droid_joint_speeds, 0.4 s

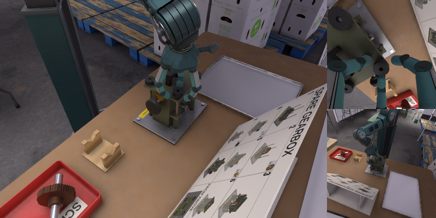R joints 73 45 34 26 -111 41, 256 -432 165, 0 0 -100, -38 -93 0, 46, tips 0 -31 152, 26 15 152, -27 16 152. Torso joints 817. Base. Camera 120 -893 571, 14 69 -70, 98 -19 1

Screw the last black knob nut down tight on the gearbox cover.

[0.00, 0.00, 0.00, 0.00, 0.00, 0.00, 0.83, 0.000, 0.027, -0.001, -0.025, -0.014, 0.000, 0.026, -0.015, 0.000, 0.000, 0.000, 0.000, 0.000]
